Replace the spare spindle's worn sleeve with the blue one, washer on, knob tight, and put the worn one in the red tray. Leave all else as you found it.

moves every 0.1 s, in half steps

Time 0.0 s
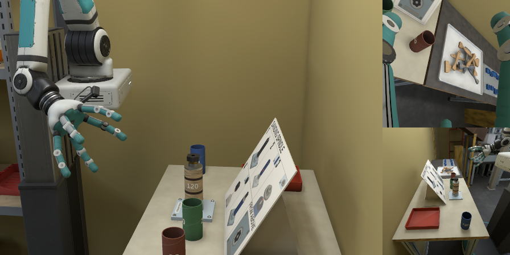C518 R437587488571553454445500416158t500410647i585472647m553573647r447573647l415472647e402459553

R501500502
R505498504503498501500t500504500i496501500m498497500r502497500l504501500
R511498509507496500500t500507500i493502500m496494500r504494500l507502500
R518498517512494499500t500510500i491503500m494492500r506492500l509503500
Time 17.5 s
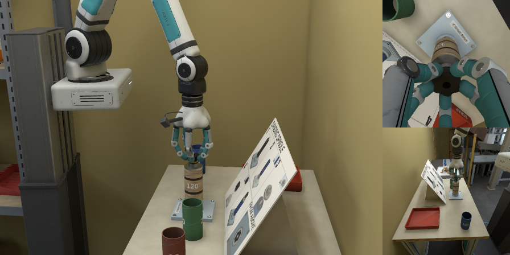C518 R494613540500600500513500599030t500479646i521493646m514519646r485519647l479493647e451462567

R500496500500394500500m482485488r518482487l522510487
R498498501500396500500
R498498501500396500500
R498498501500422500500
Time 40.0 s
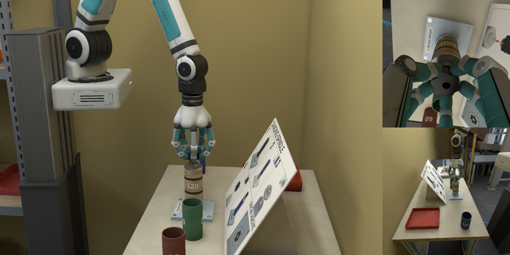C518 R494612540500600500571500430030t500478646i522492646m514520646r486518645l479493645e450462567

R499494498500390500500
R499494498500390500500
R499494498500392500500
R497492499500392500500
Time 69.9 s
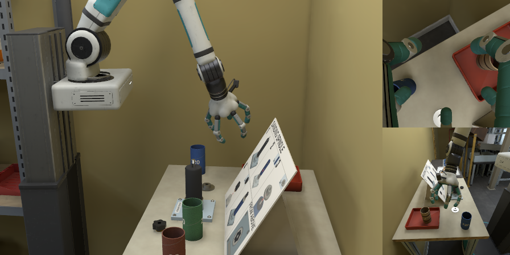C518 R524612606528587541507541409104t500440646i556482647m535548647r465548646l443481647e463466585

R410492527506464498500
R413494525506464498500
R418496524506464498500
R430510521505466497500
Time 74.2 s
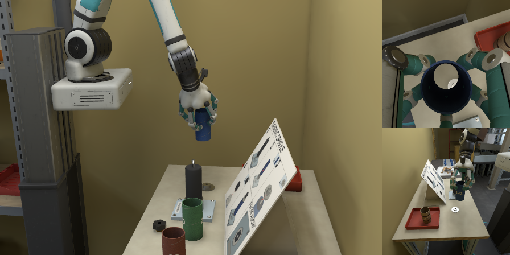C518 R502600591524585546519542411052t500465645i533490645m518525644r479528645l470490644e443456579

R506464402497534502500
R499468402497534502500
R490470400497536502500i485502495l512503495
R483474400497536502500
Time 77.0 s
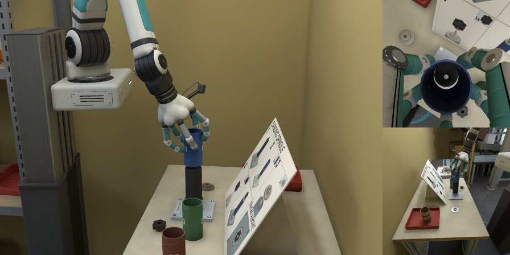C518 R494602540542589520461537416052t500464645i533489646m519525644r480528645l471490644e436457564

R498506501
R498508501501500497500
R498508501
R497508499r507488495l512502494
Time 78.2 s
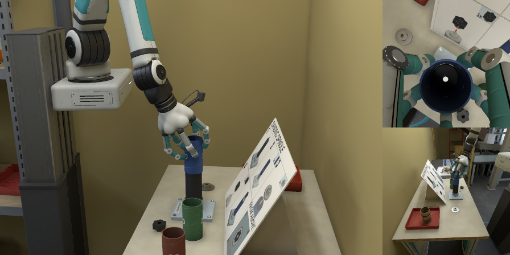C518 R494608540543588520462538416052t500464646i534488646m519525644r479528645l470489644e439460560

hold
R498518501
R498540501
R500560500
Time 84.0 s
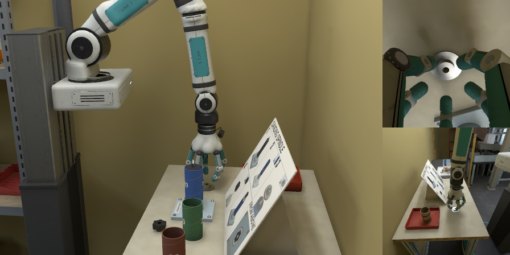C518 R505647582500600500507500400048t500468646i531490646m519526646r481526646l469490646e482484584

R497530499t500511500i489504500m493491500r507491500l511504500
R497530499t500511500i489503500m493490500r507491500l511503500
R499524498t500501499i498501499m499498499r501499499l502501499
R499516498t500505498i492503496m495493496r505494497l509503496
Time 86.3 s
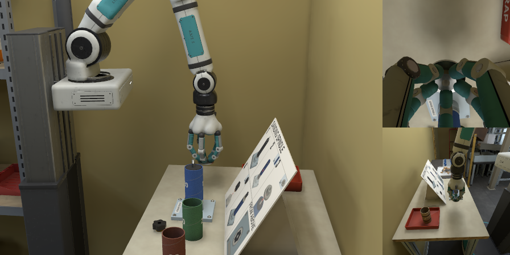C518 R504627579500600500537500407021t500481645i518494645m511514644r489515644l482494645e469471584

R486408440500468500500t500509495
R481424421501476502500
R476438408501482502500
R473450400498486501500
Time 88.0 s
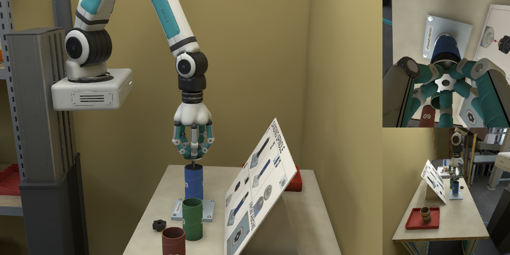C518 R495610540500600500565500424021t500481645i518494645m511514644r489515644l482494645e449461568

R498498501
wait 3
R497500499
R497506499
R497508499
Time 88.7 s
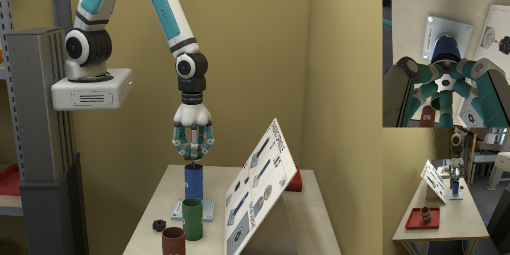C518 R494611540500600500565500424021t500481645i518494645m511514644r489515644l482494645e449461568

R499508498
R497506499
R497506502
R495506503499500498500
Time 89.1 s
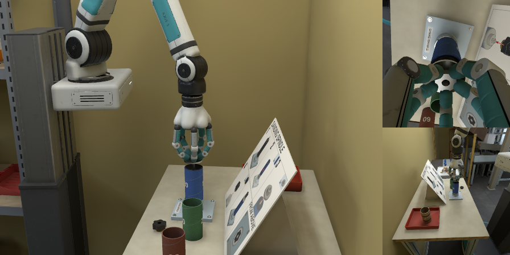C518 R494613540500600500565500424021t500481645i518494645m511514644r489515644l482494645e451462567

R492506503497500495500m491491493l515502492
R489506505496500493500
R489508505
R491510504
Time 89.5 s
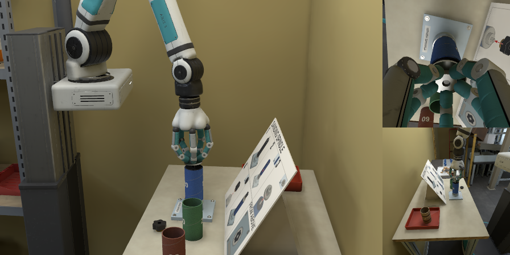C518 R494615540504600497565495424021t500482645i518495645m511515645r489515645l482495645e450462567

R494512502
R496510501503500505500
R497510499504500507500
R499510498503500505500
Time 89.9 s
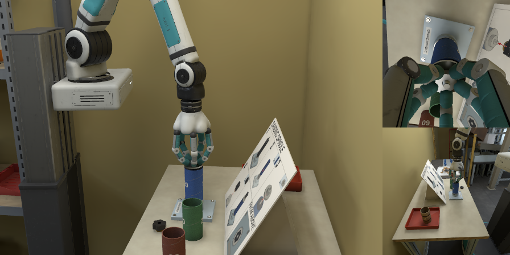C518 R494617540501600499565499424021t500482645i518495645m511515645r489515645l482494645e453464566

R501510497502500503500
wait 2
Rt500506497i488502494m494492495r506493495l511502494
Rt500502499i496501498m498497498r502497498l504501498
Rt500499500i501500500m500501500r500501500l499500500
Rm500501500
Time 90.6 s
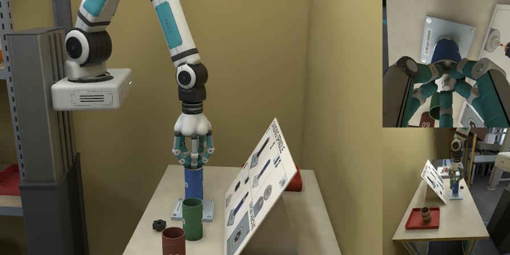C518 R494618540500600500565500424024t500480645i519494645m512516645r488516645l481494645e454465565

R500498500t500499500m500501500r500501500
R500494500t500499500i501500500m500501500r500501500l499499500
R499480498t500497500i503499500m502502500r498502500l497499500
R495462496t500493500i508497500m505506500r496506500l492497500
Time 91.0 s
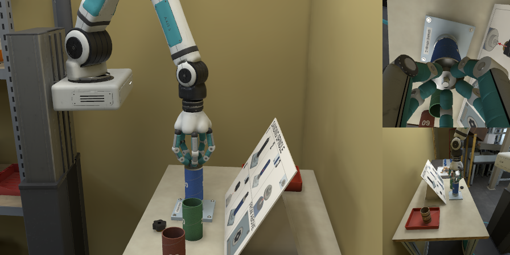C518 R495615540500600500565500424028t500478645i522494645m513517645r487518645l478493645e453464566

R483446485500492500500t500489501i511496501m507510501r493509501l489496501
R467442469500484500500t500487501i512495501m508512501r492511501l488496501
R449462445500486500500t500487501i512496501m508511501r492511501l488496501
R433488429501492502500
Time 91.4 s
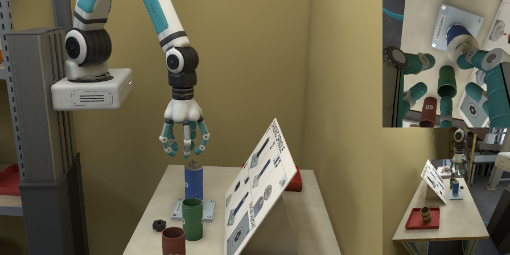C518 R487606532500600500571500430059t500462646i535489646m522530646r478530646l464489646e443459568

R427508421501492502500m503504501
R428522423500488500500
R439546435498478501500
R452572450498470501500
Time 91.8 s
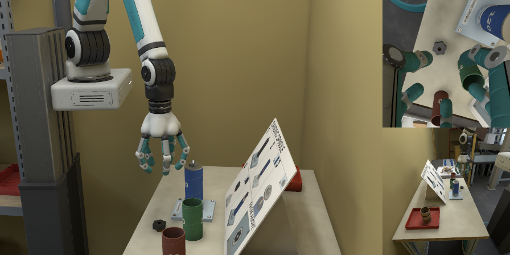C518 R473613517500600501580500439065t500459646i538488646m524533647r476533646l461488646e440461558

R473592470498466501500
R488600486498464501500
R496600498498464501500
R499592503497468499500
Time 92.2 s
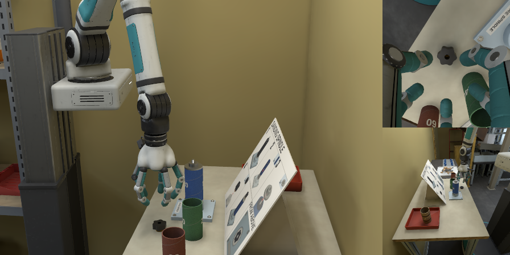C518 R470634514499600501592501462065t500459646i539488646m524533647r476533646l461488646e449474543

R499572503499474498500
R498548501499482498500
R497522502
hold
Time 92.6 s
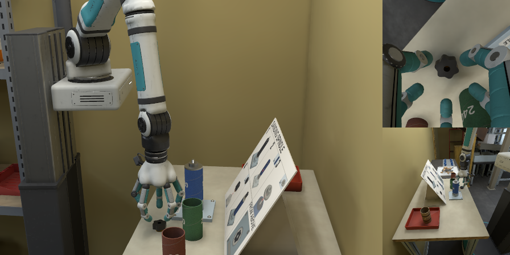C518 R470643514500600500596500472065t500459646i539488646m524533647r476533646l461488646e453482536

R499500503500500500500
hold
R498500501t500501500i499500500m499498500r500499500l501500500
R498508501t500505500i496501500m497495500r503496500l505501500
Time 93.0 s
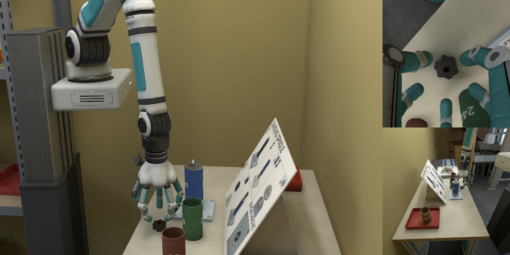C518 R470644514500600500596500472064t500460646i538488646m523532647r476532646l462488646e454483536

R498520501t500508500i492502500m495493500r505494500l508502500
R500530500t500510500i490503500m494492500r506492500l510503500
R498536501t500510500i489504500m493491500r506491500l511504500
R499534503t500510500i490503500m496495500r506491500l510504500
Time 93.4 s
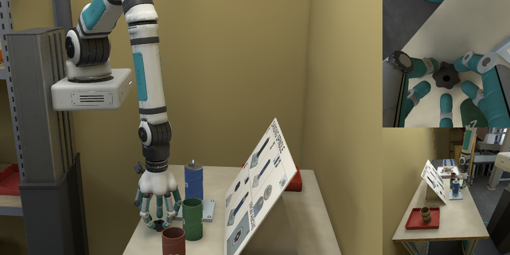C518 R470651514500600500596500472040t500472646i527491647m516522647r483523646l473491647e456488533

R498526501t500504500i495501500m496495499r503496500l505502500
R498514501t500503500i496501500r503496500l504501500
Rt500505498i493503497m494492497r504494497l508502497
Rt500510496i486505493m490487493r509489493l514505493
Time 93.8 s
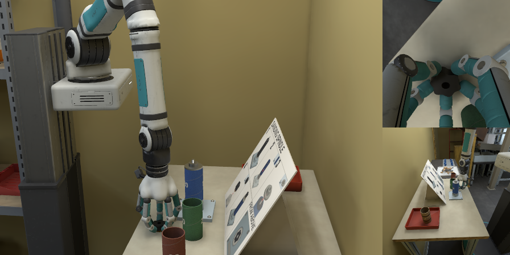C518 R471653514500600500596500472032t500476646i523492647m514520647r486519646l478493647e457491531

Rt500511494i484506491m489485491r510487491l516506491
Rt500510495i486505492m491486492r509489493l514505492
hold
hold
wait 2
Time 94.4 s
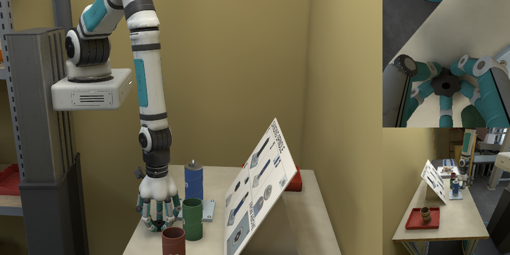C518 R470653514500600500596500472031t500477646i522492646m514520647r486519646l478493646e457491531

R498480501500498500500
R498462501500494500500
R498446501500484500500
R498436501500472500500
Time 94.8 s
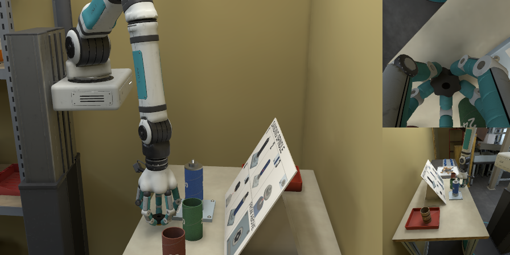C518 R470647514500600500597500478031t500477646i522492646m514520647r486519646l478493646e455485534

R498430501500466500500
R499428503500464500500
R502430503500462500500
R504436507500462500500i486506492m490484490r509489493l514505492
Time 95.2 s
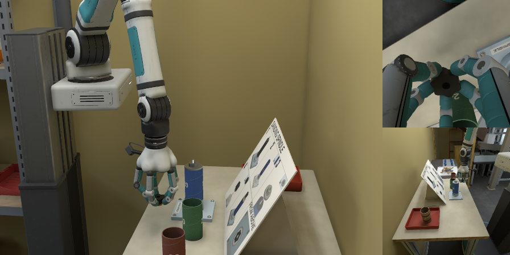C518 R471632514500600500600500504031t500477646i522492646m514520647r486519646l478493646e449474543

R508444512500462500500i487506493m491485491r508490494l513505493
R512448514500462500500
R514454517501462502500
R516460520501464502500
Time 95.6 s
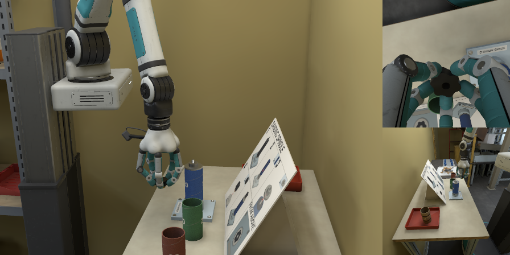C518 R473621517500600500595500532031t500477646i522492646m514520646r486519646l478493646e445466551

R518464524500464500500
R521466524500462500500
R522472526500462500500
R523476528502462499500
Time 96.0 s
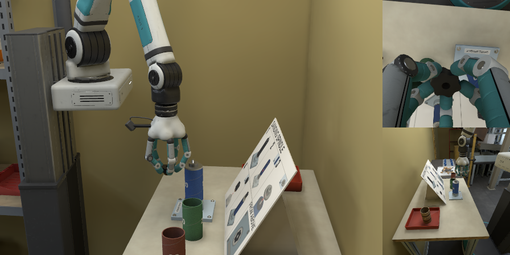C518 R478614522499600500582501557031t500477646i522492646m514520646r486519646l478493646e444462558

R526478531502462499500
R527480533500462500500
R527482533500464500500
R529482531502464499500
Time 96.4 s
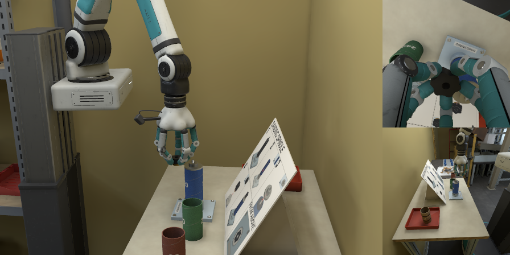C518 R484610529499600500563501577031t500477646i522492646m514520646r486519646l478493646e444460564

R530482533502462499500
R528484534500462500500
R527486533500462500500
R526488531500464500500
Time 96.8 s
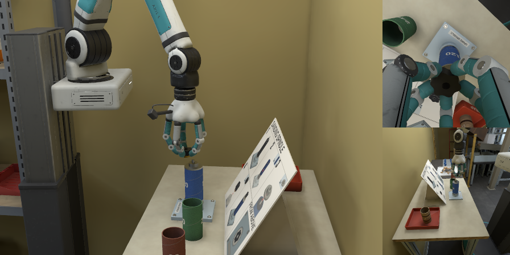C518 R490607536499600500539501592031t500477646i522492646m514520646r486519646l478493646e444459568

R522496526502464499500
R516508520502466499500
R511516512502474499500
R503518505500484500500i487507493l513504494
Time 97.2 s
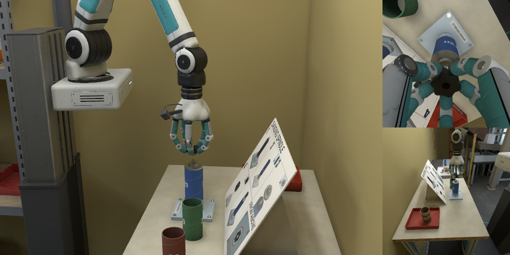C518 R494608540500600500516500599031t500477646i522492646m514520646r486519646l478493646e447460569

R498512501500492500500r509490494
hold
hold
hold
hold
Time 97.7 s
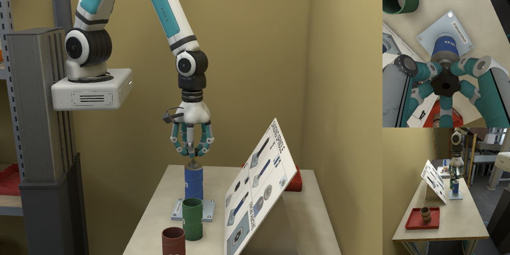C518 R494610540500600500512500599031t500477646i522492646m514520646r486519646l478493646e448461569

R500502500
R499508498
R497510499
R497508499
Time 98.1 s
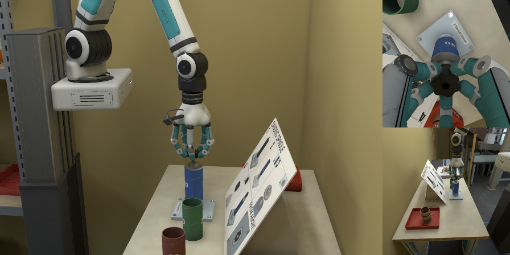C518 R494611540499600500513500599031t500477646i522492646m514520646r486519646l478493646e449462568

R498506501
R498506501
hold
Rt500510495i486507493m490484490r509490493l514506493
Rt500509495i487507493l513505493
Rt500510495i486507492
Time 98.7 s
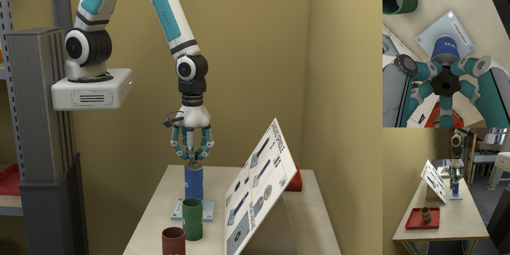C518 R494612540499600500513500599031t500477646i522492646m514519646r486519645l478493646e450462567

R497500499499504498500t500512494i483508491m488481488r511487492l517506491
R497500499499518498500t500511495i485508492m490483489r510489493l515506492
R497500499500536500500t500512494i483508491m488481488r511487492l517506491
R497500499500566500500t500511495i485508492m490483489r510489493l515505492
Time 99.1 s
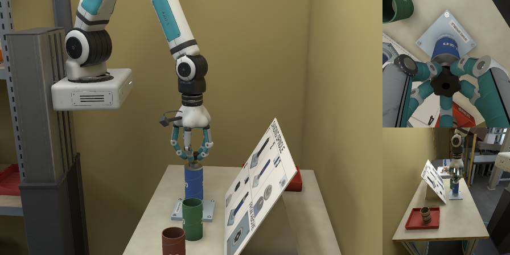C518 R494612540500600500531500595031t500477646i522492646m514519646r486519646l478493646e450462568

R497500499500594500500t500512494i483509491m488481488r511487492l517506491
R497500499500606500500t500514493i481509489m487479486r512485490l519506489
R497500499500608500500
R497500499500608500500
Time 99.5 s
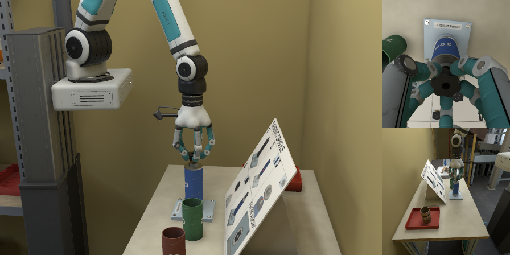C518 R494612540500600500589500546030t500477645i522492646m514519646r487519645l478493646e450462567

R497500499500608500500
R497500499500608500500
R497500499499608498500
R497500499499608498500
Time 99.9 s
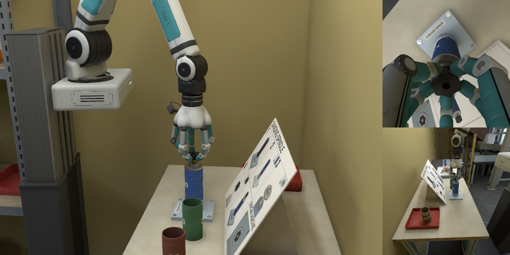C518 R494612540500600500595500469030t500477645i522492646m514519646r487519645l479494646e450462567

R497500499500608500500
R497500499500610500500
R497500499500610500500
R497500499500608500500i482510489
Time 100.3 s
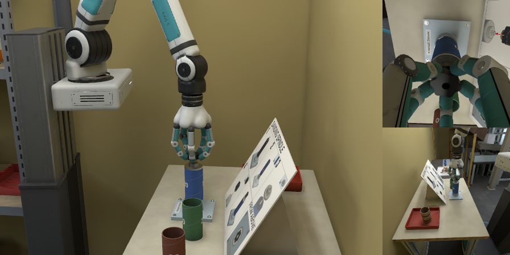C518 R494613540500600500543500410030t500477645i522492646m514519646r487519645l479493646e450462567

R497500499500608500500
R497500499500608500500
R497500499500608500500
R498500501500608500500
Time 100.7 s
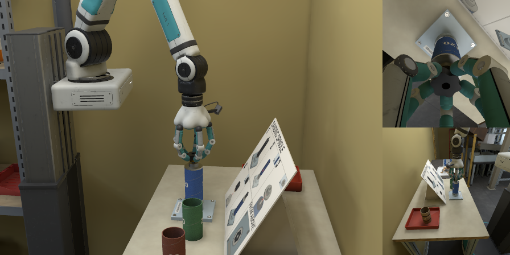C518 R494613540500600500466500406030t500477645i522492646m514519646r487519645l479493646e450462567

R498500501500608500500
R497500499500608500500
R498500501500608500500
R498500501500608500500
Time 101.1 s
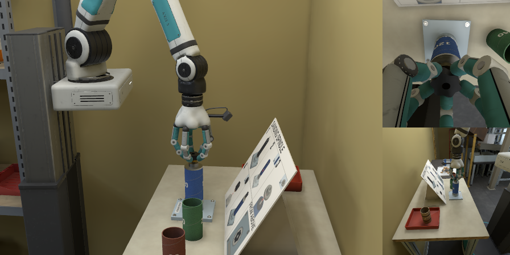C518 R494613540500600500409500459030t500478645i522492646m514519646r487519645l479494646e450462567

R497500499500608500500
R498500501500608500500
R498500501500602500500
R498500501500564500500i482511489r511485490l518505490
